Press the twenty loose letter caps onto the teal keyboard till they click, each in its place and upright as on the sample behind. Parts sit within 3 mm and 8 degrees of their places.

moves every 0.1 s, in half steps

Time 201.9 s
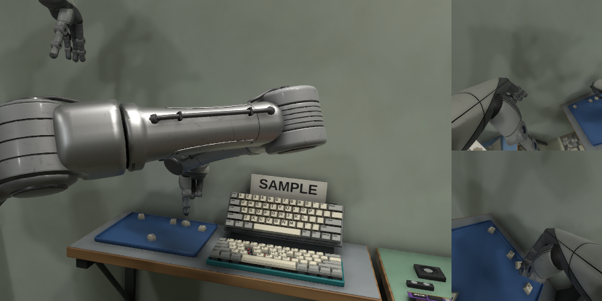C510 R478587518499600499494501600000t517542635i518555636m507547576r489544568e527514417 L406491501500600500494500400104t509510633i525388635m506387635r489387631e322466462

R465512535503520497500
R470512530503516497500
R480512520501510499500
R487512513500506500500
R493508504
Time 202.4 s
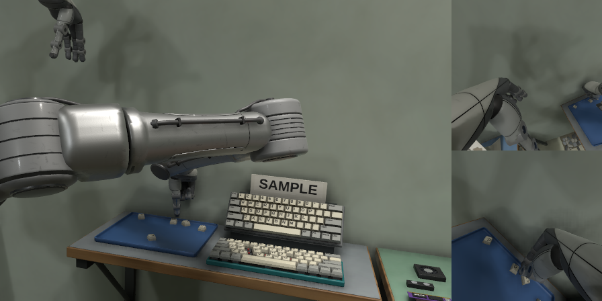C510 R473590525500600500505500600000t517542635i518555636m507547576r489544568e522519427 L406491501500600500494500400104t509510633i525388635m506387635r489387631e322466461

R497502500501502499500
hold
hold
R490502499
R483510497500498500500
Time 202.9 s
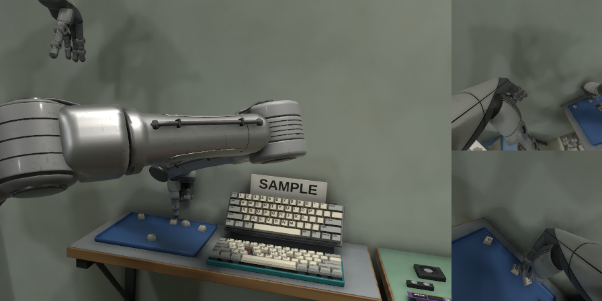C510 R472591525500600500505500600000t517542635i518555636m507547576r489544568e522520428 L406491501500600500494500400104t509510633i525388635m506387635r489387631e322466461

R486514497
R493512499
R497506497
R497502492
R496500487
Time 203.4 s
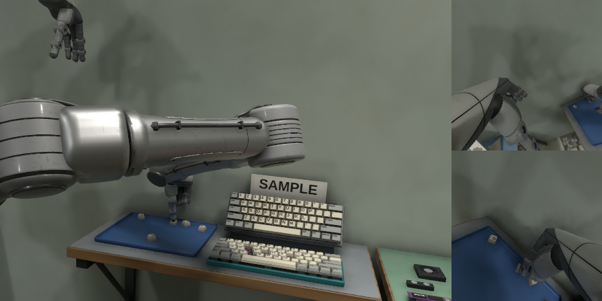C510 R470594524500600500505500600000t517543635i518555636m507547576r489544568e521522428 L406491501500600500494500400104t509510633i525388635m506387635r489387631e322466462

R496500484
R496500487
R496498490
R497492494
R499486496
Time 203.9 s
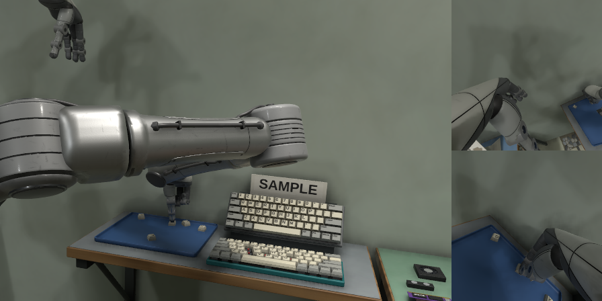C510 R470593522500600500505500600000t517543635i518555636m507547576r489544568e522522427 L406491501500600500494500400104t509510633i525388635m506387635r489387631e322466462

R503482497t500500499i500501500m500500501r500500501
R507482496t499494500i499508501m499500503r500500502
R507488496t498490500i498514500m499500504r500500503
Rr500500503
R499496499i499507499
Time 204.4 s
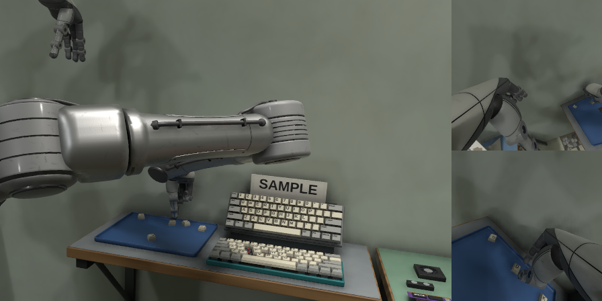C510 R472591521500600500505500600008t516533635i517568636m506547580r489543571e523520426 L406491501500600500494500400104t509510633i525388635m506387635r489387631e322466462

Rt500498500e496492507
hold
hold
R493508499500502500500
R487516501500504500500
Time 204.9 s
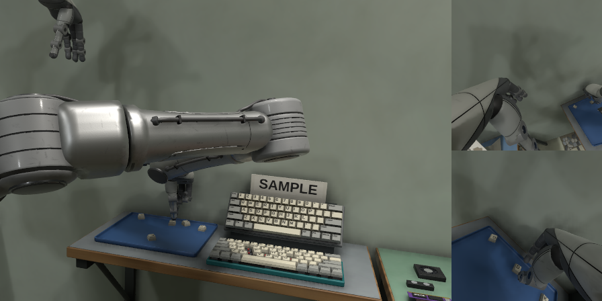C510 R471592522500600500506500600009t516532635i517569635m506547580r489544572e523519426 L406491501500600500494500400104t509510633i525388635m506387635r489387631e322465462

R489520500
R493520499
R497514497
R497508497
hold
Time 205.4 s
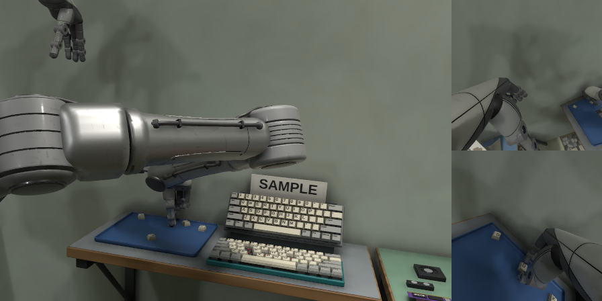C510 R470596522500600500506500600009t516532634i517569635m506547580r489544572e522523428 L406491501500600500494500400104t509510633i525388635m506387635r489387631e322465462

hold
Rt501503500i500500501
R499500499t501505500i500497501
Ri500496500
Rt500504499i500496499m500500499r500500499
Rt500504499i500495499m500500498r500500498
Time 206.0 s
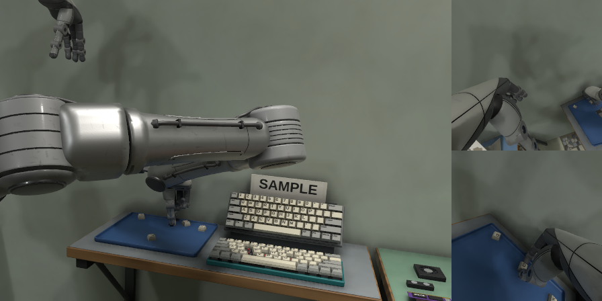C510 R470596522500600500506500600003t516537634i517566636m506547580r489544571e522523428 L406491501500600500494500400104t509510633i525388635m506387635r489387631e322465462

Rm500500497r500500497
R497498497
R497492497m500500498r500500498
R497486497
R499476499t500503499
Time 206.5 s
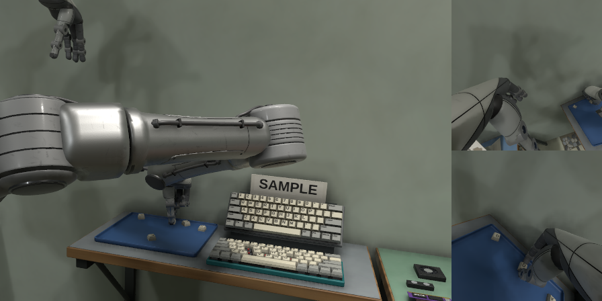C510 R470594522500600500506500600003t516537634i517565636m507547576r489544568e522522428 L406491501500600500494500400104t509510633i525388635m506387635r489387631e322465462

R499472499
R499478499
hold
hold
hold
R506486489500502500500
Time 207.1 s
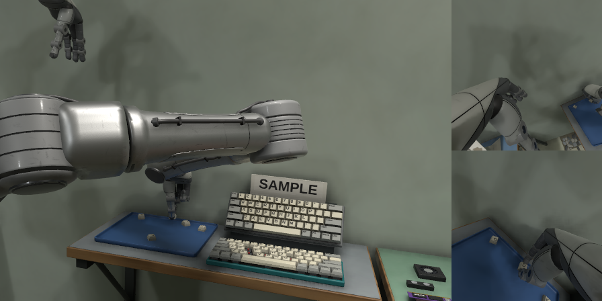C510 R470591522500600500507500600003t516537634i517565636m507547576r489544568e522520427 L406491501500600500494500400104t509510633i525388635m506387635r489387631e322465462

R517474477
R533470462500504500500
R545472449500506500500
R558478436500508500500
R569482428500510500500
